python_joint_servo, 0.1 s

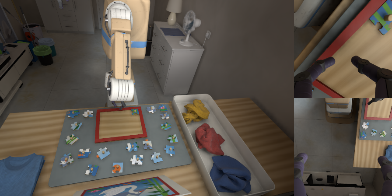R joints 164 -20 -132 72 7 83 147, 279 54 616, 0 0 -100, 0 100 0, 126, tips 0 -74 146, 0 74 147. L joints 3 57 -80 129 -33 -69 71, 47 273 77, 1 0 -100, -71 70 -1, 29, tips 0 23 146, 0 -22 146. Torso joints 670. Base. Camera 59 970 805, -21 -71 -68, -98 19 10
right.servo_j([2.865, -0.342, -2.310, 1.254, 0.119, 1.450, 2.571])
right.gripper.move(0.126)
right.move_thumb(0.000, -0.074, 0.146)
right.move_index(0.000, 0.074, 0.147)
left.servo_j([0.058, 0.993, -1.393, 2.249, -0.574, -1.212, 1.240])
left.gripper.move(0.029)
left.move_thumb(0.000, 0.023, 0.146)
left.move_index(0.000, -0.022, 0.146)
torso.move(0.670)
base.move(0.000, 0.000, 0.000)

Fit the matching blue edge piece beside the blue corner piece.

right.servo_j([2.864, -0.342, -2.310, 1.250, 0.119, 1.453, 2.571])
left.servo_j([0.171, 0.909, -1.294, 2.205, -1.065, -1.130, 1.642])
left.gripper.move(0.030)
left.move_thumb(0.000, 0.024, 0.146)
